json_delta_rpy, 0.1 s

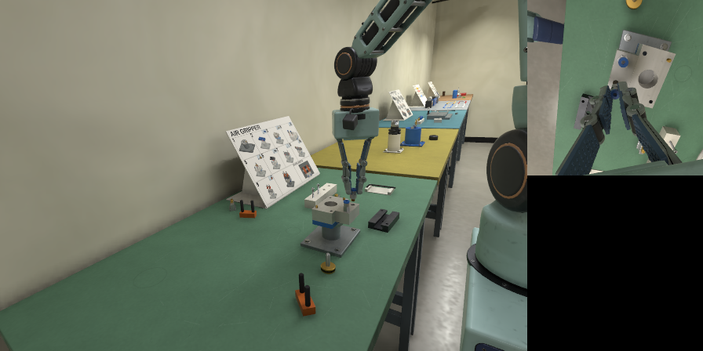R 341 -161 153, 0 0 -100, 88 48 0, 12. Base. Camera 115 488 400, 58 -76 -30, -80 -59 -8

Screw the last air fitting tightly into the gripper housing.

{"arm": {"position": {"x": 0.0, "y": 0.1, "z": -2.9}, "grip": 0.00}}
